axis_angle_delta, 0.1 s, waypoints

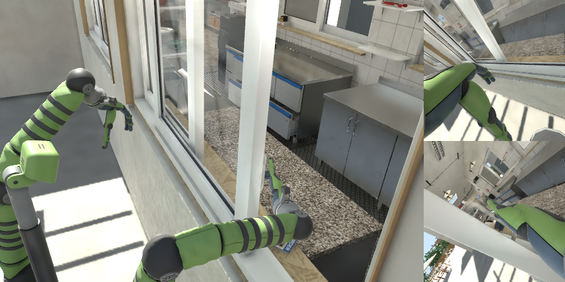R 423 -454 349, 26 96 -10, 96 -27 -5, 0, tips 73 112 92, 22 76 121, 5 84 129. L 361 -9 456, 0 0 -100, -100 0 0, 118, tips 15 27 141, 23 -110 144, 6 -110 144. Camera -494 -668 1028, 81 30 -49, 36 -93 1

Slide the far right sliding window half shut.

right position: 2.2 -0.8 0.0; rotation: -0.01 0.17 -0.99 0.5; index: 0.0 0.2 0.0; middle: 0.0 0.0 0.0
left position: 0.0 0.0 0.0; rotation: -0.75 -0.59 -0.29 0.1
